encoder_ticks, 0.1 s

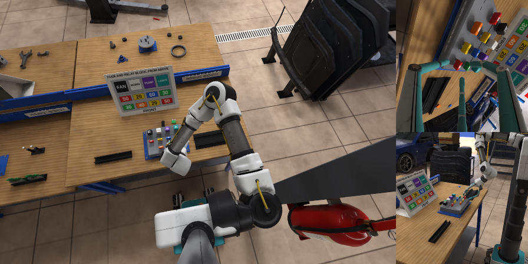R joints 102 -3 -130 122 -137 77 -38, 439 37 101, 66 4 -75, 75 -2 66, 56, tips 0 -44 201, 26 15 200, -25 15 200. Torso joints 498. Base. Camera 35 -14 1140, 40 -7 -91, -18 -98 0
3207,2017,569,3431,484,2925,1614,56,0,-44,201,26,15,200,-25,15,200,498,0,0,2048

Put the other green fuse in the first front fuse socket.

3225,2090,621,3420,534,2888,1647,48,0,-31,199,26,15,200,-26,15,200,498,0,0,2048
